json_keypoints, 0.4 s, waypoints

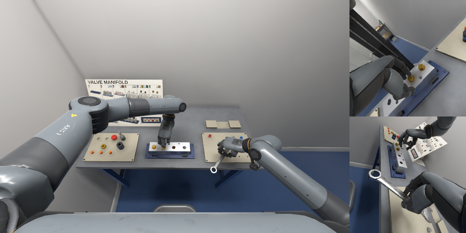R 395 -262 105, 0 0 -100, 62 78 0, 15, tips 17 32 123, 25 63 125, 6 63 124, -14 43 56. L 478 60 99, 0 0 -100, 98 -21 0, 32, tips 17 -23 123, 26 -71 125, 6 -71 124, -13 -40 67. Base. Head 0 52. Camera 126 0 752, 62 0 -78, 0 -100 0
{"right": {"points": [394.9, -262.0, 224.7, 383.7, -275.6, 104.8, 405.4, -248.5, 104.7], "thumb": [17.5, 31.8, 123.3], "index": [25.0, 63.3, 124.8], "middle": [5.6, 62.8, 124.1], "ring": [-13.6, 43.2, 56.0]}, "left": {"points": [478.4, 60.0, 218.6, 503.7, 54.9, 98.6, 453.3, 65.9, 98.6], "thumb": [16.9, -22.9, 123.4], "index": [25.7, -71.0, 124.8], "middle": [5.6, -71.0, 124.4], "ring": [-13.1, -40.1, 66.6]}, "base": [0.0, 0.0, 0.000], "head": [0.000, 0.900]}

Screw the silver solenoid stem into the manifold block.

{"right": {"points": [394.4, -261.5, 224.5, 386.8, -269.2, 104.6, 399.2, -253.5, 104.4], "thumb": [19.0, 48.2, 118.4], "index": [24.0, 54.4, 121.5], "middle": [5.6, 55.6, 121.3], "ring": [-13.5, 43.3, 55.9]}, "left": {"points": [496.8, 58.4, 224.9, 522.1, 64.7, 104.9, 471.8, 52.3, 104.8], "thumb": [17.0, -23.5, 123.4], "index": [26.2, -71.4, 124.5], "middle": [5.6, -70.9, 124.4], "ring": [-13.1, -40.1, 66.7]}, "base": [0.1, 0.0, 0.000], "head": [0.002, 0.900]}
